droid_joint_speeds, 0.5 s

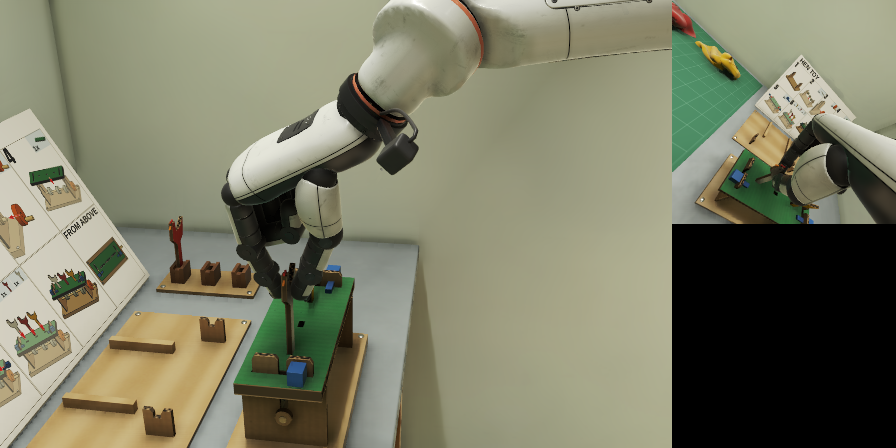R joints -7 -18 115 -26 52 -9, 539 33 183, 4 -16 -99, 100 8 2, 0, tips 22 55 176, 23 77 178, 9 64 89, -15 61 80, -31 60 72. Torso joints 316. Base. Camera 301 630 534, 27 -87 -41, -96 -29 -1

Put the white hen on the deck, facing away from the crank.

[0.00, 0.00, 0.01, 0.00, -0.02, 0.00, 1.00, 0.000, 0.000, 0.000, 0.000, 0.000, 0.000, 0.000, 0.000, 0.000, 0.000, 0.000, 0.000, 0.000, 0.000, 0.000, 0.000, 0.000, 0.000, 0.000]
